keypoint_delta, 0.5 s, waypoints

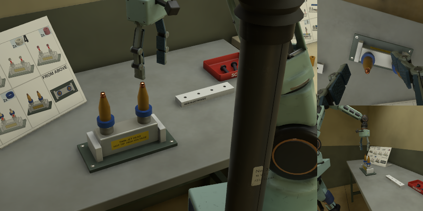R -29 500 935, 0 100 0, -57 0 -82, 80. Base. Camera 775, -1 55 83, 100 2 0

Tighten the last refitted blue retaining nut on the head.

done
